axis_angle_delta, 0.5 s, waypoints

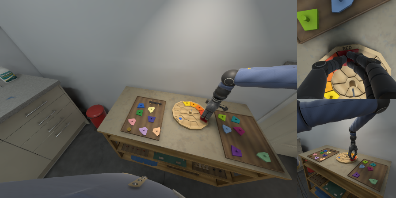R 732 -238 53, 0 0 -100, -93 38 0, 0, tips 0 -10 176, 15 10 178, -15 12 179. Base. Camera 134 23 708, 66 25 -70, 35 -94 -1

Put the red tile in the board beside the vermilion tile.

position: -0.1 0.0 -0.4; thumb: 0.0 0.0 -0.1; index: 0.0 0.1 0.0; middle: 0.0 0.0 -0.1
